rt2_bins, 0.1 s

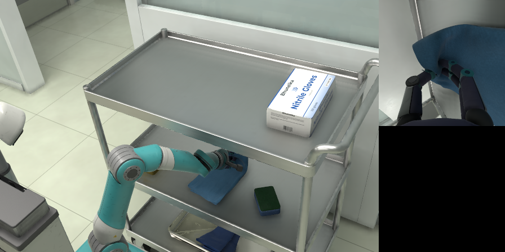R 556 -157 540, 82 0 -57, -57 0 -82, 0, tips 0 -9 121, 10 3 122, -10 4 122. Camera -414 -735 1604, 62 48 -63, 55 -83 -10

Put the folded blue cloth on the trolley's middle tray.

0 135 128 127 128 128 128 255 128 128 128 128 128 128 128 128 128
